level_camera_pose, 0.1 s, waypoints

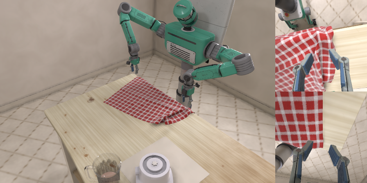R -48 1052 1778, -1 100 -1, -64 0 77, 41. L 319 1044 1327, -1 100 0, 65 0 -76, 41. Base. Camera 2040, -1 58 81, 100 2 0
R488763694499600499436500577041 L580761582499600500565500424041 B500500500

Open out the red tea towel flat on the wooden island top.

R483756690499600500436500577044 L575754579500600500562500422044 B500499500
